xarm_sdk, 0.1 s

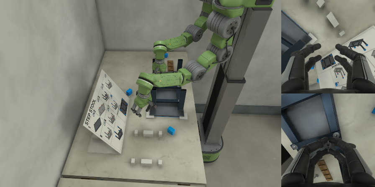R 371 76 952, 0 0 -100, 96 -27 0, 0, tips 18 -6 146, 18 7 146, -18 7 146, -18 -7 146. L 468 403 1003, 13 -11 -99, 67 74 0, 37, tips 18 26 146, 18 -27 146, -18 -26 146, -18 27 146. Base. Camera 384 1127 1874, 8 -70 -71, -100 -8 -4
right.set_servo_cartesian([371.3, 76.1, 952.5, -179.8, -0.2, 74.5])
right.set_gripper_position(0)
right.move_thumb(18.5, -6.1, 146.2)
right.move_index(18.4, 7.4, 146.3)
right.move_middle(-18.4, 6.8, 146.2)
right.move_ring(-18.4, -6.7, 146.3)
left.set_servo_cartesian([467.6, 403.0, 1003.1, 179.9, 9.8, 138.1])
left.set_gripper_position(250)
left.move_thumb(18.4, 26.5, 146.2)
left.move_index(18.4, -26.6, 146.0)
left.move_middle(-18.4, -26.3, 146.1)
left.move_ring(-18.4, 26.7, 146.4)
base.move(0.0, 0.0, 0.0)

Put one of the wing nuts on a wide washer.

right.set_servo_cartesian([377.4, 77.2, 949.8, -179.9, -0.3, 74.5])
right.move_thumb(18.5, 5.7, 140.1)
right.move_index(18.4, -10.4, 137.1)
right.move_middle(-18.4, -10.2, 137.4)
right.move_ring(-18.4, 10.2, 137.6)
left.set_servo_cartesian([468.0, 403.3, 1002.7, 179.9, 9.8, 138.1])
left.set_gripper_position(248)
left.move_thumb(18.4, 25.7, 146.2)
left.move_index(18.4, -26.7, 145.9)
left.move_middle(-18.4, -26.4, 146.0)
left.move_ring(-18.4, 26.8, 146.3)
base.move(0.1, -0.1, 0.0)
